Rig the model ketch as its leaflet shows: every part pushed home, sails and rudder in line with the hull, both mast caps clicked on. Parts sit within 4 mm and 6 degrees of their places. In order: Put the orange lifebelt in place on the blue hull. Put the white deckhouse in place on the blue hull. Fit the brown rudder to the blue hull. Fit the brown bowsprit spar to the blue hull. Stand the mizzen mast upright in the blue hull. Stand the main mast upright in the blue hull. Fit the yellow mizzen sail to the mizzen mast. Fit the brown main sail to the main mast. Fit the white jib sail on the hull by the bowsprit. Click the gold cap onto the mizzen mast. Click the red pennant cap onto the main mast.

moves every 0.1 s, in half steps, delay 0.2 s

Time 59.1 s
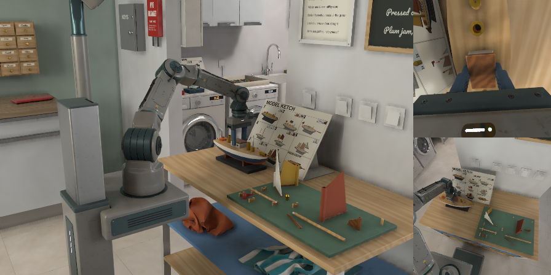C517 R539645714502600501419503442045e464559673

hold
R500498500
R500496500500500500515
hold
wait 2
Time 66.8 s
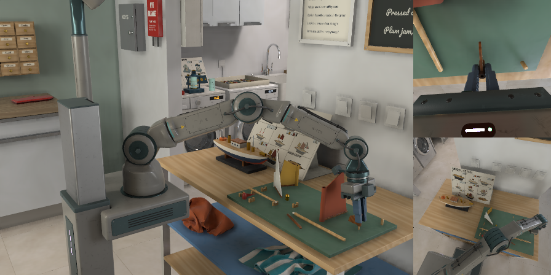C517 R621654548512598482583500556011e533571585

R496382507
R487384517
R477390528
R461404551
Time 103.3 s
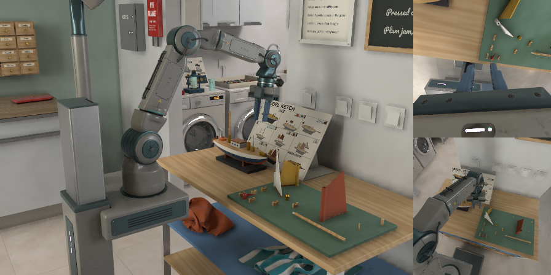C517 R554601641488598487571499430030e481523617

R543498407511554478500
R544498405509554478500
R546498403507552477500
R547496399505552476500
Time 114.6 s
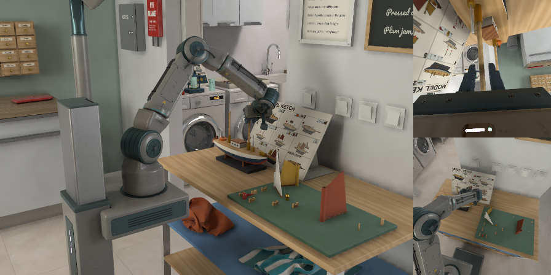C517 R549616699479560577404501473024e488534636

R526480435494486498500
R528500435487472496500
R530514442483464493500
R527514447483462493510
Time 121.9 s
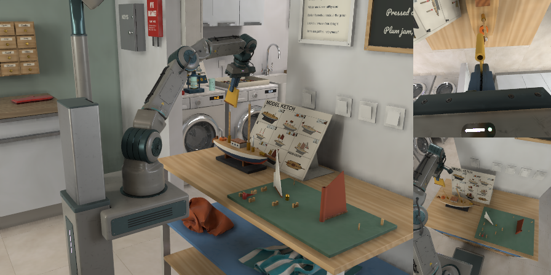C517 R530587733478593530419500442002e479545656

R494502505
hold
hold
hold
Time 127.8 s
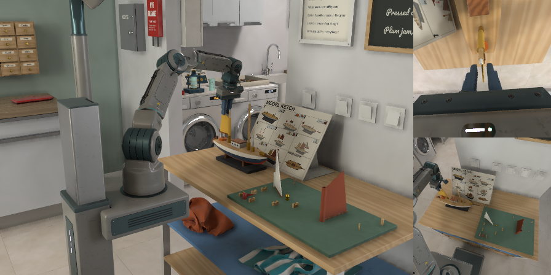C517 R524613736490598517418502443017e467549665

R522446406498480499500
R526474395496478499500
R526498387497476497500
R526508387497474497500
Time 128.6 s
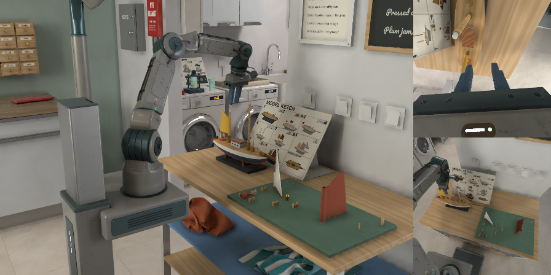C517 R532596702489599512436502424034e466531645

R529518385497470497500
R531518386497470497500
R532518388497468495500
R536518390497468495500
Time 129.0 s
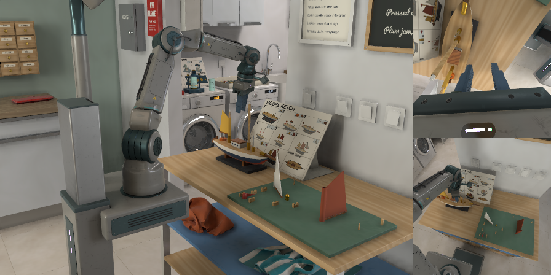C517 R539601676489599507455501411034e467525634

R538518390499468496500
R543520392499468496500
R547518395499468496500
R551518396497468495500
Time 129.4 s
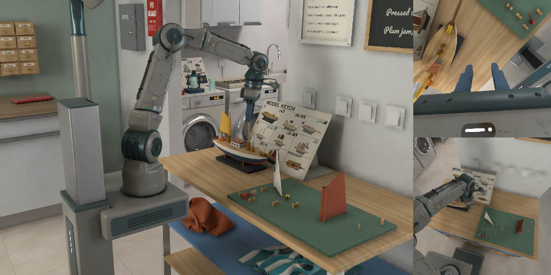C517 R545604656491599504473501404034e469523628

R556518398497468495500
R560520399499468496500e542512492
R565518403500468494500
R567518405500470494500
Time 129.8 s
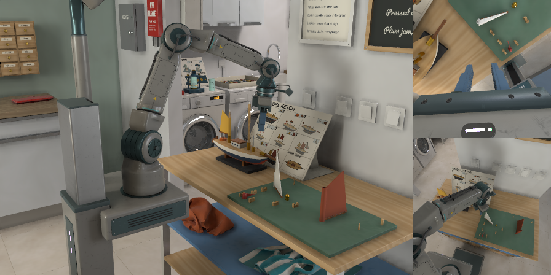C517 R555608635493600501496500400034e475523623

R569518406500470494500
R569518406501470496500
R570518407501472496500
R570518407502474494500
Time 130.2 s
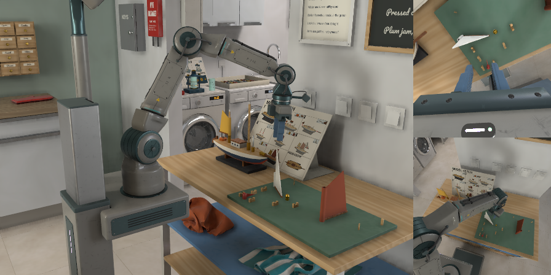C517 R569612612497600499520500402034e489528619

R570518408502474494500
R570518408502476494500
R568518408501478496500
R567516410501480496500e565546459
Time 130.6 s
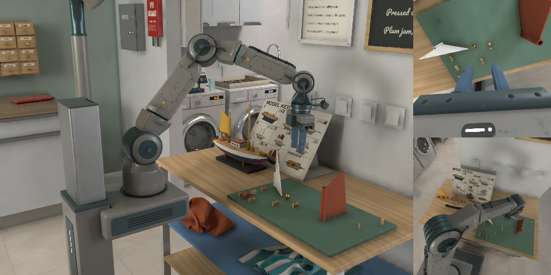C517 R582615596499600500536500407034e499532614

R561514418501482496500
R553514428499484496500
R543512442
R533508454501494498500
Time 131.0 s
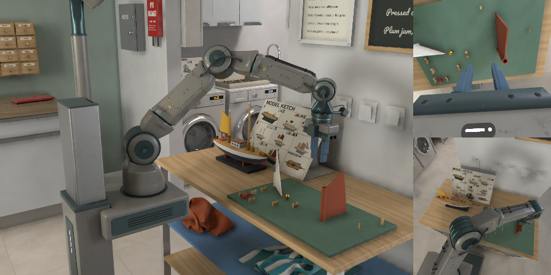C517 R595619578500600500549500413034e513542605

R518504474
hold
hold
hold
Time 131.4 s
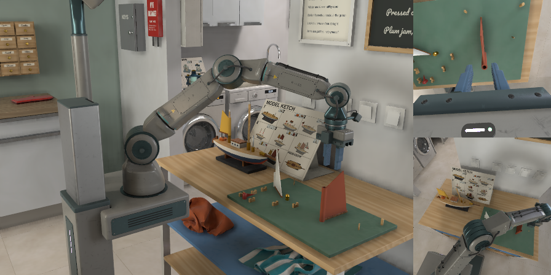C517 R602621568501600500554500416034e519548598

hold
R499532498
R497562497498500501500
R495580494
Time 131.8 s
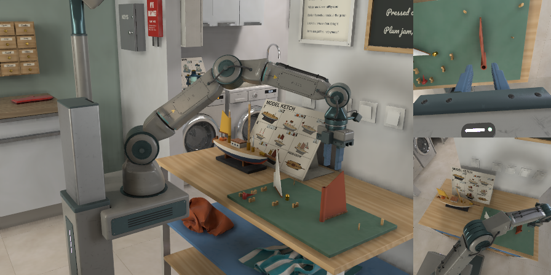C517 R602621568502600500554500416034e519548598

R497572495
R495558494498500499500
R497544497
R498524499
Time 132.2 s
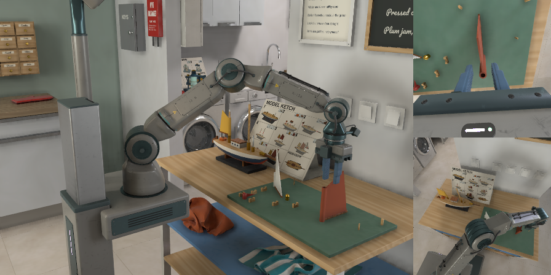C517 R601636567501600499554499416034e522552599

hold
hold
hold
R500500500500500500466
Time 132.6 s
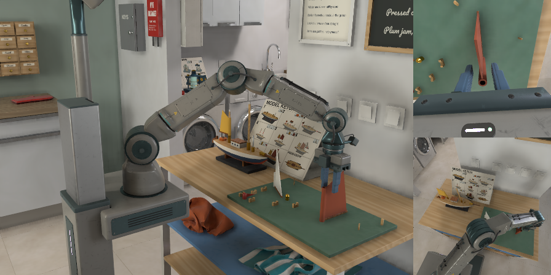C517 R601640567501600499554498416034e523552599

hold
hold
hold
hold
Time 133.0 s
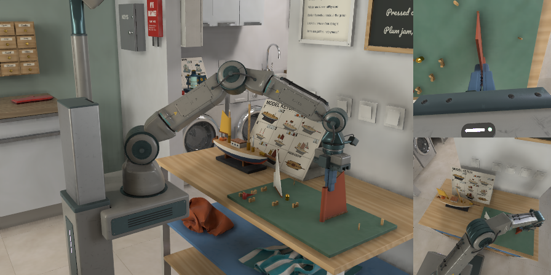C517 R601640567501600499554498416002e523552599

hold
R500468500
R499434502500498500500
R496402507500492500500e475470505
R490392514501486498500
R481388528501478498500
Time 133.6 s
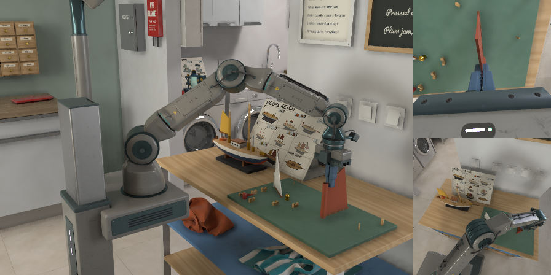C517 R601634567501600499555498416002e521550599

R469392541501474498500
R457406558502470499500
R449420572502470499500
R442434581502468499500
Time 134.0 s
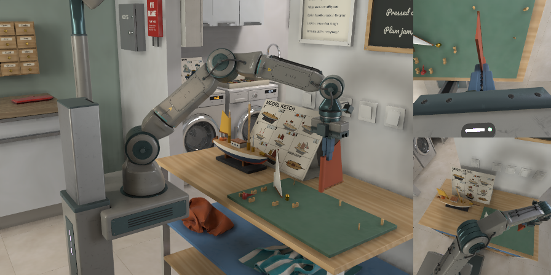C517 R597612572503600499565498424002e513541601

R438446588502466499500
R435458591504464499500
R433462595504462499500
R431464594504460499500
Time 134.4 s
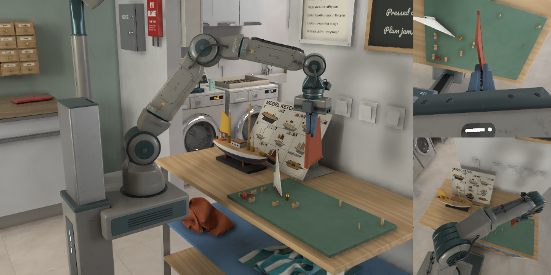C517 R586598588504600501580498441002e498529605

R431466596504460499500
R435466595504460501500
R440464599504460501500
R446464603504460501500
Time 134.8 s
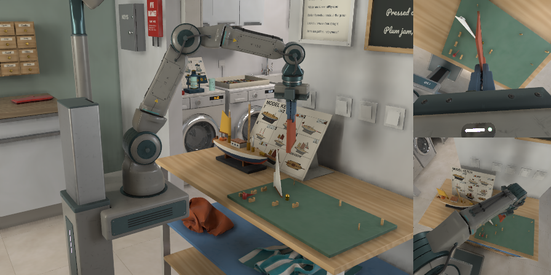C517 R571590609504600506595498468002e480520606

R449464606504460499500
R453466605506460500500e476496516
R459464607506462502500
R464464610506462502500
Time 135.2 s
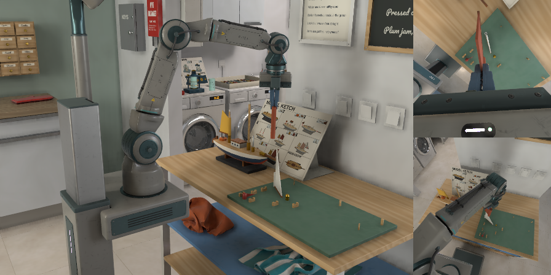C517 R561584628502600509600499492002e474518607

R470464612504462501500
R476466612504464501500
R480466613505466504500
R482466614505466504500
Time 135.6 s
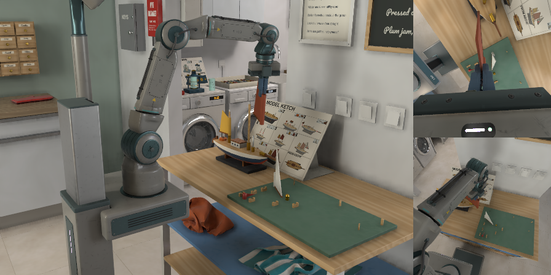C517 R553576653498599512597499522002e473519613

R483466612504468501500
R483466612504470501500
R483466610503474503500
R486470600503478503500
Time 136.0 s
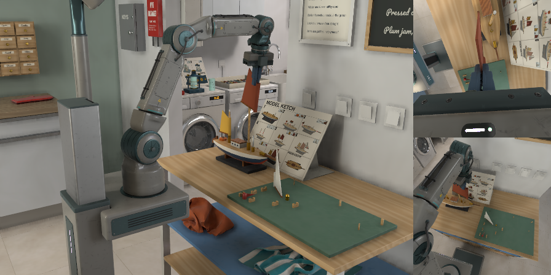C517 R550570673494599513591500542002e478523620

R488478586504484501500
R490490566502490501500
R493500544
R497504522
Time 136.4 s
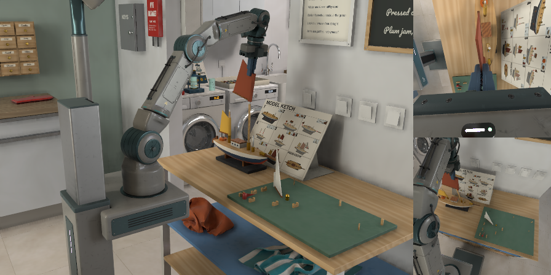C517 R547563696490599514582500557002e489534635

R498502508502500501500
R500500500
hold
hold
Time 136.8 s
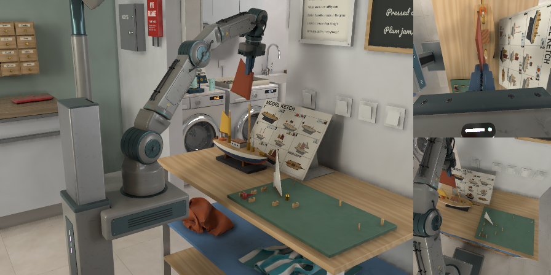C517 R546564700490599514582500558002e490536637

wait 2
R504500499
R510502501502500501500
R512504502504502499500
R510506501
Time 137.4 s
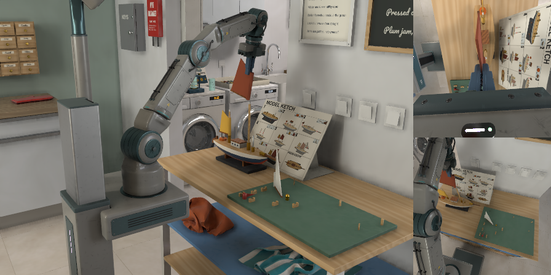C517 R546564700490599514582500557002e490536637

R504506499
R502510501
R500512500
R500512500
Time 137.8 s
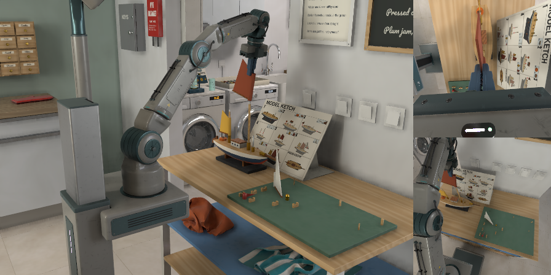C517 R548565700490598516582499557002e491537637

R501512498
R501512498
R501512498
R501510498
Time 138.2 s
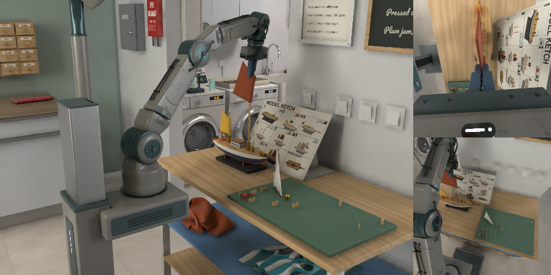C517 R549568700490598516582499557002e489535636

R499508502498500499500
R496504505495500496500
R493502508492500493500
R493502508492500493500
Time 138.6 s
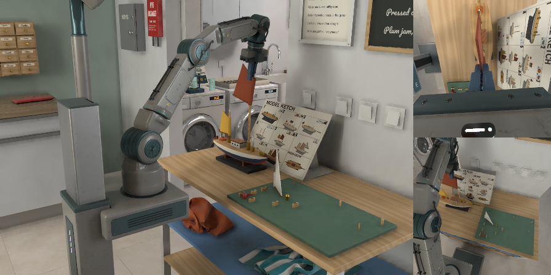C517 R549570700491598515582499557002e489535636

R496502507492500493500
R496502507491500495500
R494502506491500495500
R495504509493500496500
